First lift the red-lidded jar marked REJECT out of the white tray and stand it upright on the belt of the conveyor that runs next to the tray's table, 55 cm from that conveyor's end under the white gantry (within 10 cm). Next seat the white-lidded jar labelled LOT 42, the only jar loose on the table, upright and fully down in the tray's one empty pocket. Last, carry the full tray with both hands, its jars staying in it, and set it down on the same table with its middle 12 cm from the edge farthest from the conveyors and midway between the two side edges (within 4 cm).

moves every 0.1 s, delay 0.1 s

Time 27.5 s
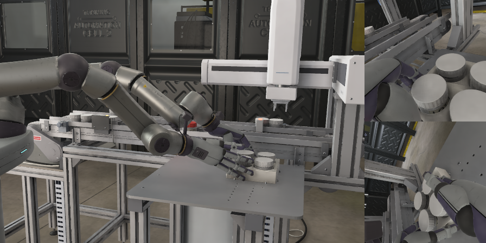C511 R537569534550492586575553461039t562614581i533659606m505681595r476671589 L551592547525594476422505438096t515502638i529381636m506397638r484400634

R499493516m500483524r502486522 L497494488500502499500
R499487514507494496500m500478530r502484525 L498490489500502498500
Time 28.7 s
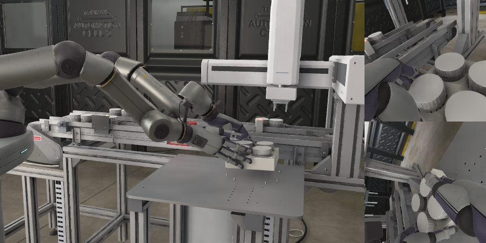C511 R537561535550494586574555461036t561614581i533659606m505675604r477666598 L550584550526594476424504435096t510497639i529378634m505393637r484400634

R491492500m500470528r503470529 L490498465
R487492494m500469528r503470528 L485497458500506499500
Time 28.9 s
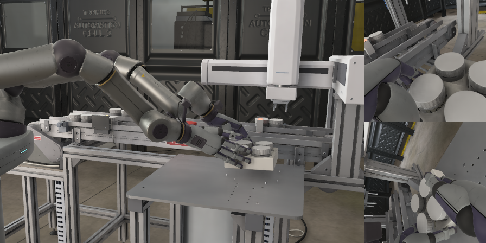C511 R535561533550494586574554460035t561614581i533659606m505674606r477665601 L549583548526594476424505435096t509497639i529377634m505392637r484400634

R484493490508493496500m500468528 L481498454
R482493486m500468528 L477499450500505500500
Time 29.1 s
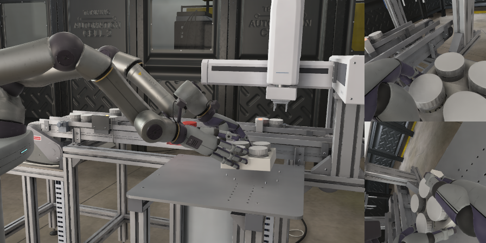C511 R532561528551495586574554460035t561614581i533659606m506673607r477663602 L546583543526594476424504435096t508497638i529377634m505392637r484400634

R481493485m500467528r503471526 L475499449
R481493484510492497500m500467528r503471525 L475499448501506500500
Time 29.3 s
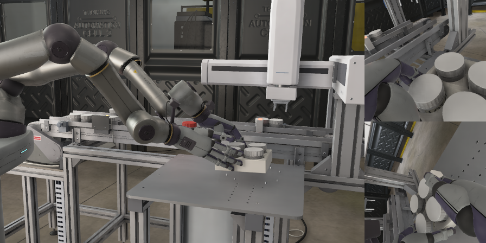C511 R526560520551496586574554459034t561614581i533659606m506671609r478662604 L540583535525594476424503435096t508497638i529377634m506392637r484400634

R481493485 L475500448501506501500
R482494486510492497500m500468526r503472524 L475500448
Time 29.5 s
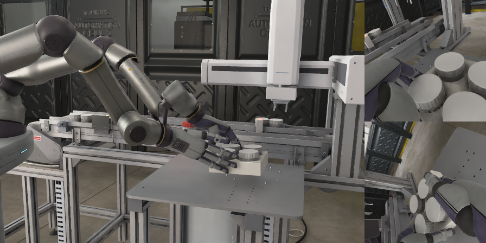C511 R522560515551496586573554459034t561614581i533659606m506670610r478661605 L536582530524594476424503435096t507497638i529377634m505392637r484400634

R481494487511492497500r503472523 L474500449500505500500
R481493486511492498500 L474500449500505500500
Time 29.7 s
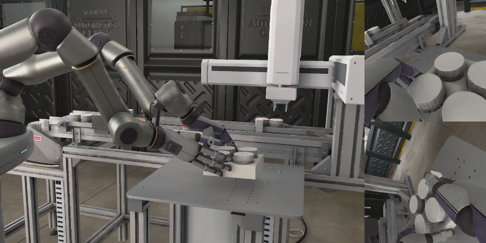C511 R517561508551497586573554458033t561614581i533659606m505670611r478661606 L531582523523594476424502435096t507497638i529377634m506392638r484400634

R482495487 L474501449
R482499488511491497500 L475504451501506500500
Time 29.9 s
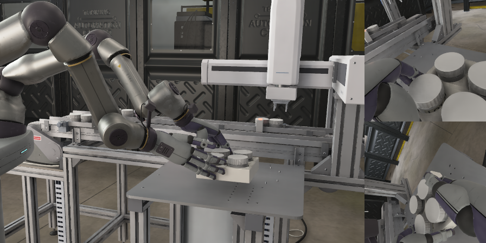C511 R512561501552497585572555458033t561614581i533659606m505669612r478660607 L526583517523594476424501435096t507497638i529377634m506392638r484400634

R483504491m500470524r503473522 L476509453
R488510499 L482516462
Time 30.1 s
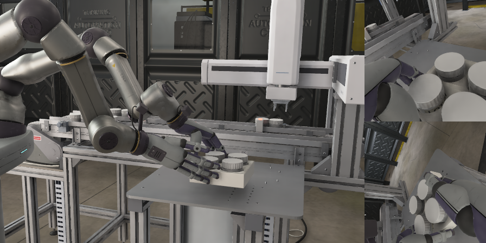C511 R507563493553497585571556457033t561614581i533659606m505669612r478660607 L521585509522595476424501435096t507497638i529377634m505392637r484400634

R495514508r503474521 L488519471500505499500
R499514513m500471523 L493518479
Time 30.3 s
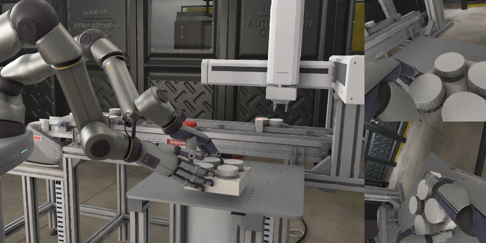C511 R505566491553497585571556457033t561614581i533659606m505668613r478659607 L519588506522595476424501435096t507497638i529377634m506392637r484400634

R499509515m500472522r503475520 L496513483
R501502517m500473521 L498507485
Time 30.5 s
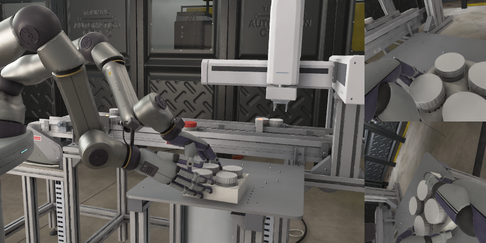C511 R505570489553497585571557458032t561614581i533659606m506667614r478658609 L518591506522595476424501435096t507497638i529377634m506392637r484400634

Rm500474521
Rm500475520
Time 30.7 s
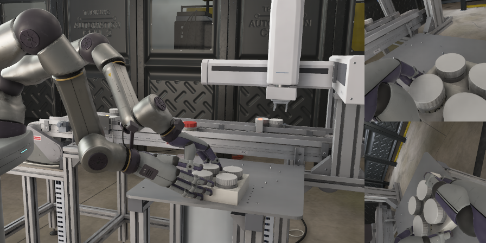C511 R505571489553496585571556458032t561614581i533659606m505667615r478657610 L519591506523595477423502436096t507497638i529377634m506392637r484400634

hold
R501496518m500477519r502478518 Lt509498502i499517506
R500495513r502479517 L498505488t509500501i499516505m500516500
R499495506m500479518r502480517 L498505491t509501501i499515505m500515500
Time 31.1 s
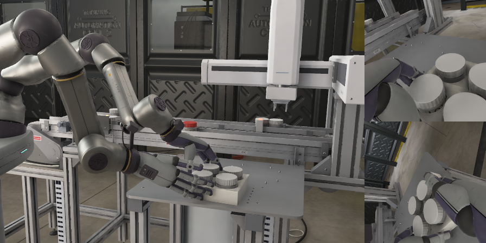C511 R504571489552496585572556459032t561614581i533659606m505666615r478656610 L519591506523595477423503436097t507499638i529378634m506393637r484400634

R499494501r502482515 L499505494t509501501i499513505
R498494497m500483514r502483514 L499505497m500512500
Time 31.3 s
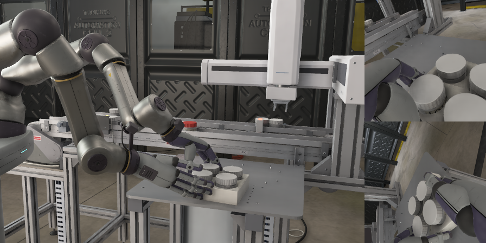C511 R504571488551495586572556460031t561614581i533659606m506664617r478654613 L519591506523594476423503436098t507501638i529379635m506394638r484400634

R497495494m500486511r501489509 L499505498t507507499i500502501m500499498r499489497
R497496492m500490507r501493505 L499506499t507504500i500505502m500497501r499491500
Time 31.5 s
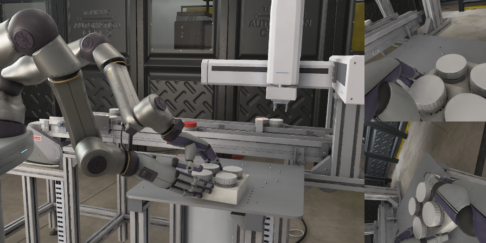C511 R503570485550493587573557463028t561614581i533659606m506659622r479649618 L519591507523594476422503437098t509504637i529381636m506396638r484400634

R496495492r500497502 L499505499t506510497i500498499m500486499r499484499
R495494491m500501500r500504497 Lt505515493i501495496m500480495r498483496
